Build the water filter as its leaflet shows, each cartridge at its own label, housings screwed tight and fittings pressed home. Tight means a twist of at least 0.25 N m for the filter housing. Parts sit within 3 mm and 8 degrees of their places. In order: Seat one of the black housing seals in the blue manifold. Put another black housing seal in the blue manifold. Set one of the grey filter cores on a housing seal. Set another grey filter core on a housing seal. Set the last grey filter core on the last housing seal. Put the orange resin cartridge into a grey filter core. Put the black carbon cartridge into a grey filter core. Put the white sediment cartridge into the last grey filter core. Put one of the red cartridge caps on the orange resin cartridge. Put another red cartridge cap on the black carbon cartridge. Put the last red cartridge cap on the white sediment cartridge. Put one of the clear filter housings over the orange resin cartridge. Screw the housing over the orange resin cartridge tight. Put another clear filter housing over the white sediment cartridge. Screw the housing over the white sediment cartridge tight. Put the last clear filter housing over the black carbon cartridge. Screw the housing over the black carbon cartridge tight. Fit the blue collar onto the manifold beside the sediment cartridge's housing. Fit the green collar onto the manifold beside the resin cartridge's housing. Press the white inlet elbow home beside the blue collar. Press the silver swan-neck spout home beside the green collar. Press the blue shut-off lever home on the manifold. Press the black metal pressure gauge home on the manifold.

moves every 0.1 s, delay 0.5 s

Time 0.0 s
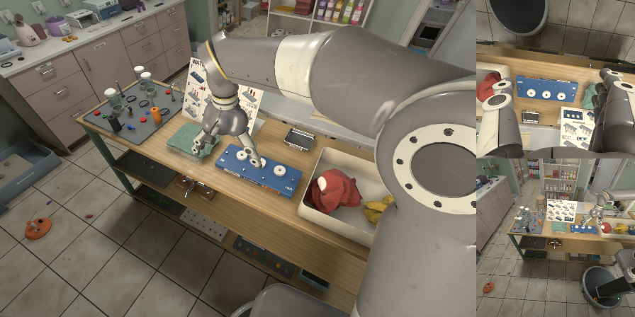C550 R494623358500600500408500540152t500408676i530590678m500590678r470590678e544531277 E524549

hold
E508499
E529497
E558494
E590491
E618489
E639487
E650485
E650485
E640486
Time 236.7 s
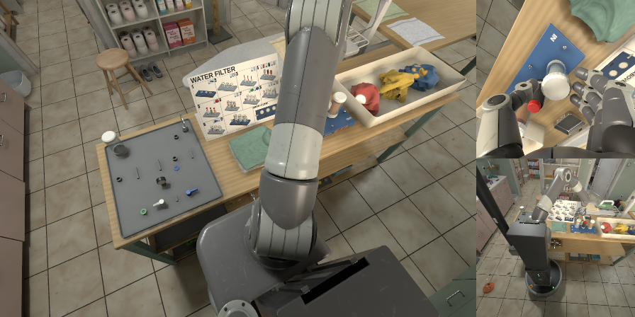C560 R578685419500600500407500538065t500455676i530543678m500543678r470542678e538557351 E474560

Rt500505500i500496500m500500501r500495500e507499497
Rt500505500i500496500m500501500
Rt500501500i500496500
Rt500505499i500499500m500496499r500499500
R500500499500509500500t500513497i500496499m500492499r500496499
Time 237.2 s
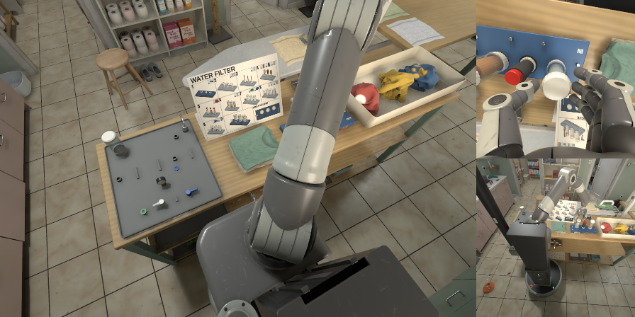C560 R578685419500600500416500445059t500458676i530540678m500540678r470539678e547556347 E474560

R500500499500523500500t500520494i500493498m500489498r500492498
R500500499500538500500t500517496i500494499r500494499
R499500498500550500500i500495499m500488498r500495499
R498500498500556500500t500512498i500499501m500489499r500499501
R498500498500558500500t500509498i500501501m500490499r500500501e478502508
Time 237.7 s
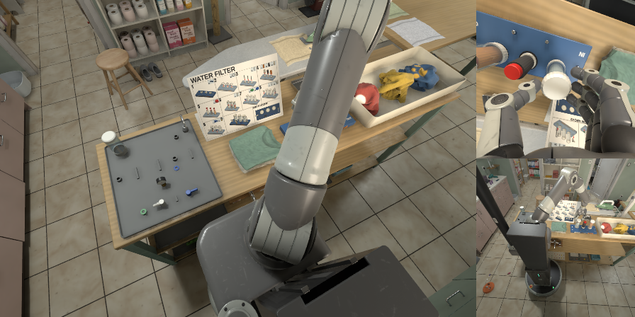C560 R578685419500600500421500439056t500461676i530536678m500540678r470535678e549556347 E474560

R498500499500558500500t500507498i500503501m500491499r500501500
R497500499500558500500t500504499i500503501m500492499r500502500
R498500499500558500500t500503499i500504500m500493499
R498500500500557500500t500502500r500503501
R498500500500557500500i500502500e475509509
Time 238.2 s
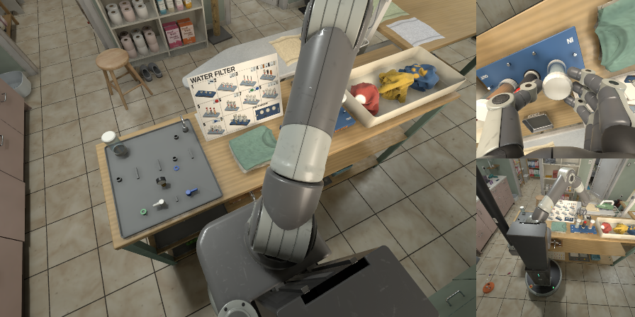C560 R578685419500600500400500510053t500465675i530529676m500540678r470529677e543556349 E474560

R499500500499557500500t500505499m500492499r500501500
R499500500499557500500t500507499i500499500r500499500
R499500500500557499500
R499500500500557499500m500492499
R499501500500556500500
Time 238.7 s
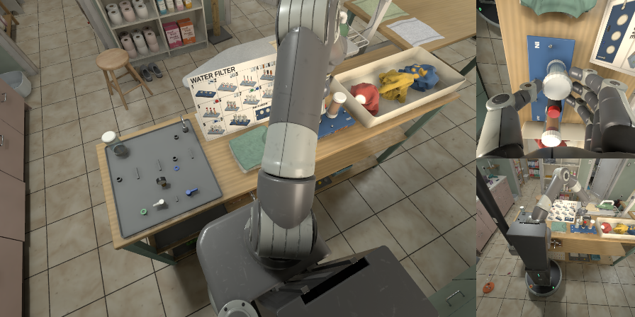C560 R577686419499600500454499589054t500463676i530533677m500541678r470531677e531559353 E474560

R500501500500557500500t500505499m500492499e477518509
R500500500500557500500t500504499m500493499r500501500
R500501500500557500500t500503499i500501500
R501501500500556500500
R501501499500556500500e481525508
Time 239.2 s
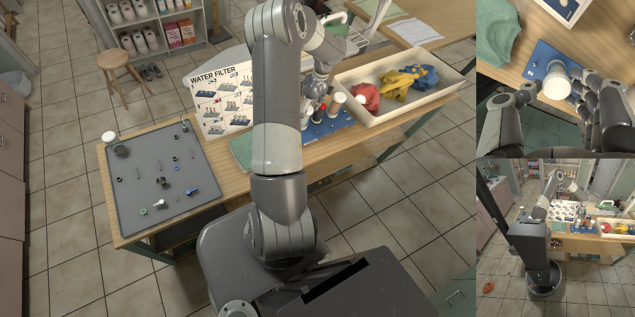C560 R577686419500600500567500574054t500464676i530533677m500541678r470531678e519565358 E474560

R501501499500557500500t500505499m500492499
R500501499500556500500t500507499i500499500r500499500
R500501499500555500500t500508499m500492499
R501501499500555500500
R501501499500554501500i500499500e490527506
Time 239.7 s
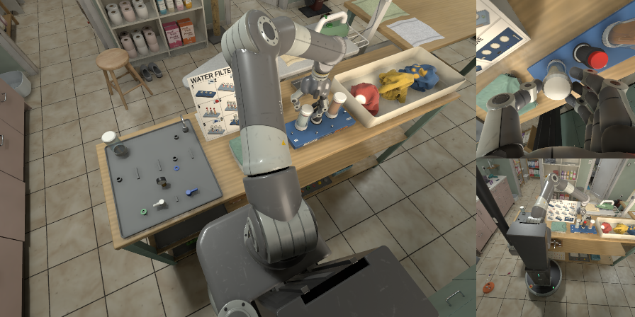C560 R577686419500600501599500484054t500463676i530533677m500541678r470532678e507575362 E474560

R501501498500554501500t500506499m500493499
R500501498499554500500r500501500
R500501498499550500500t500505499i500501500m500494499
R500501498500540500500t500505499
R500501498500527500500
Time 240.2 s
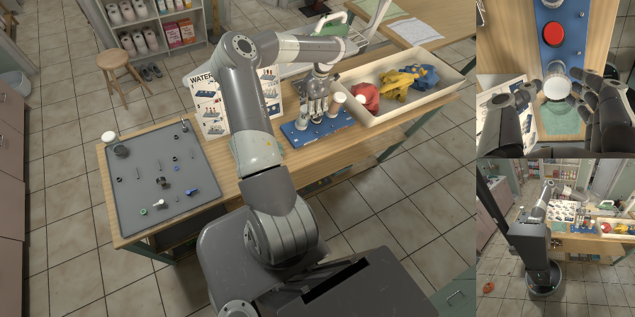C560 R577686420501600500523500403053t500463676i530533677m500540678r470531678e499589366 E474560

R501501497500513500500t500506499
R501501498t500507498m500494499
hold
Ri500499500
Rt500511498i500497500m500492499r500497500
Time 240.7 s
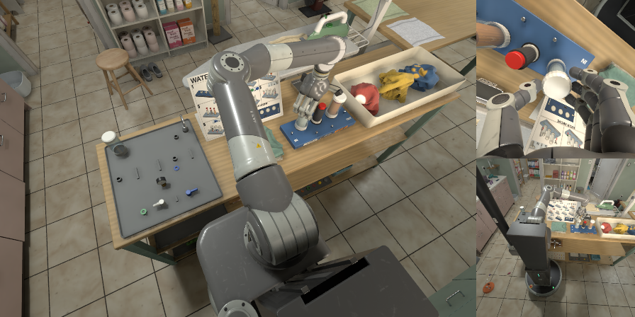C560 R577686420500600500434500424054t500462676i530533677m500539678r470532678e494602368 E474560

R501501499t500519495i500493499m500487498r500493498
R502501500500503500500t500525492i500490498m500484497r500490497
R502501499500509500500m500483497e502507502
R501501498500511500500t500524493i500493499m500479496r500494499
R501501498500507500500
hold
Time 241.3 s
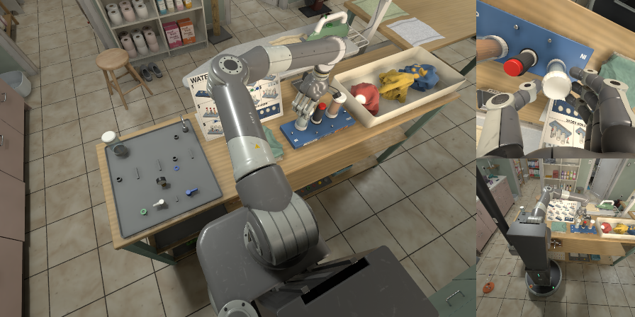C560 R577686420501600500426500432053t500463676i530533677m500539678r470532678e494603368 E474560

hold
R500501498500505500500
R500501498500509500500
R501501498500507500500
hold
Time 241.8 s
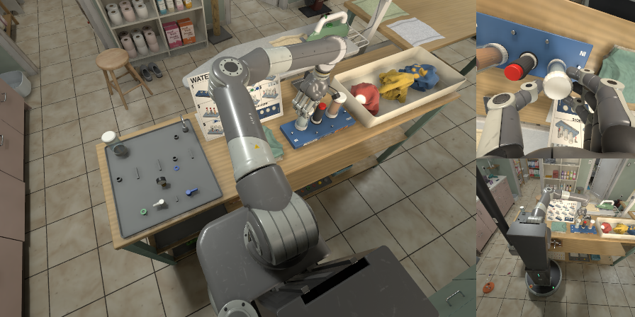C560 R578686420500600500419500441051t500466675i530527677m500540678r470526676e495605368 E474560

hold
Rt500512497i500497499m500489498r500497499
Rt500499500i500499500m500499500r500499500
Rt500498500i500502500m500501500r500502500
Rt500498500i500503500m500503500r500503500
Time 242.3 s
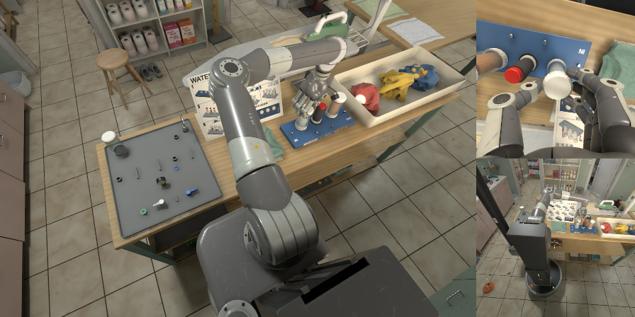C560 R578686420500600500415500447051t500466676i530527677m500540678r470525676e495606368 E474560

Rt500497500i500505500m500504500r500504500
Rt500493500i500512501m500508500r500513501
Rt500491500i500512501m500506500r500517501
Rt500494500i500510501m500502500r500513501
Rm500497499r500506500
Rm500495500r500501500
hold
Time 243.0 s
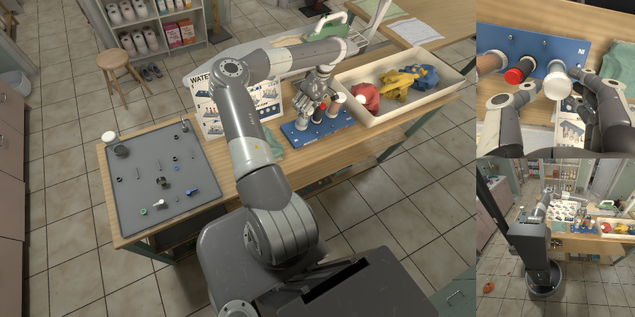C560 R578686420500600500414500448059t500462676i530531677m500544678r470529677e495606368 E474560

Ri500501500
hold
hold
R499492500
R496483499500499500500t500497500i500503500m500502500r500502500
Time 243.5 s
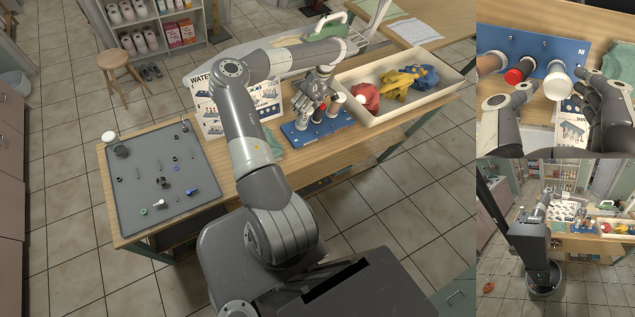C560 R578686420500600500414500448066t500455676i530542678m500545678r470543678e495606368 E474560

R486475498500494500500
R473471496500487500500
R456475494500480500500e465477481
R444482491499475500500
R438490490499473499500
R437495491499472500500
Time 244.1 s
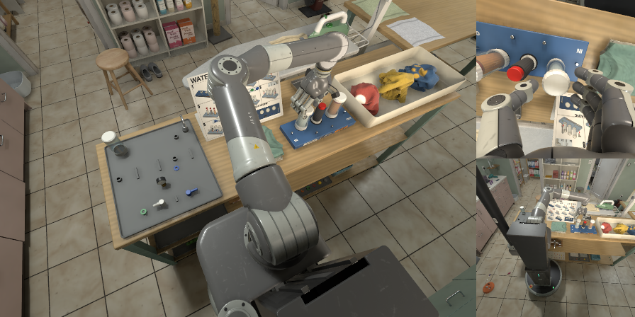C560 R577681419500600500415500447066t500454676i530544678m500544678r470544678e494604368 E474560

R437498491499471500500
R437500490499471500500
R437502490499472501500
R437503490499472501500
R438504491500472500500e473493465
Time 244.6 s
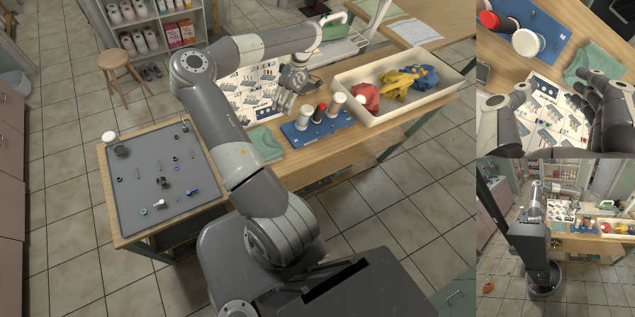C560 R553672416501600500441501419069t500453676i530545678m500545678r470545678e475591356 E474560

R438505491500472500500
R437506490499472500500
R438505491499472500500
R439504491500472501500
R439505490500472501500
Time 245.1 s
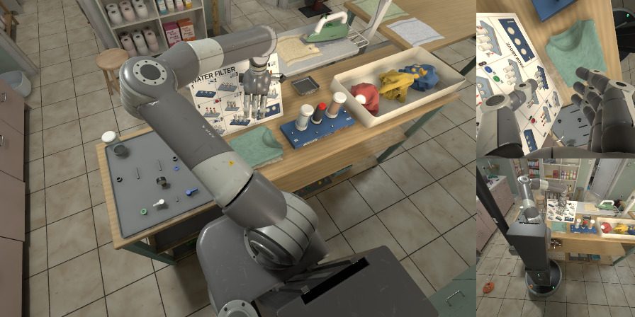C560 R515672410501600500498500400069t500453676i530545678m500545678r470545678e456582336 E474560

R438505490500472501500
R438504491500472500500e490500477
R438505491500472500500e491502480
R438506490499473501500e494501485
R438505490500472501500
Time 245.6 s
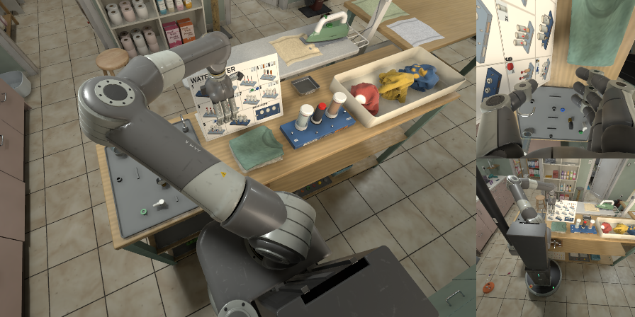C560 R480675405501600500550500413069t500453676i530545678m500545678r470545678e445579318 E474560

R439505490500472500500
R438505490500472500500
R438505491500472501500
R438505491500472501500
R439505491500472501500e495514501
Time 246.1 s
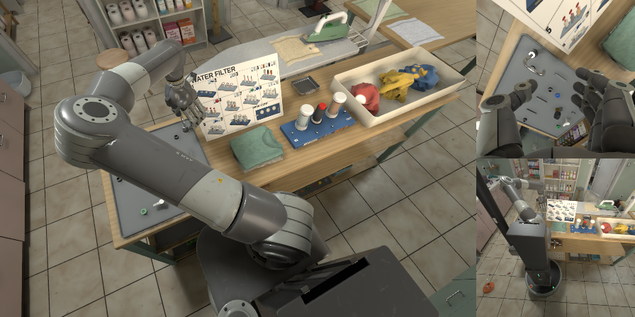C560 R446678399501600500588499452069t500453676i530545678m500545678r470545678e440578306 E474560

R438505490500472501500
R438506490500473501500
R439505491500473501500
R443506492500474501500
R450505493500477502500
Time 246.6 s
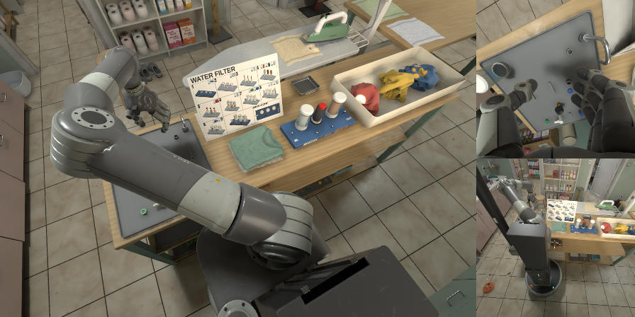C560 R411680394501600500600499505069t500453676i530545678m500545678r470545678e437581303 E474560

R459504494500481502500
R467503496500485502500
R478504498500490501500
R487503500500494501500
R494502500
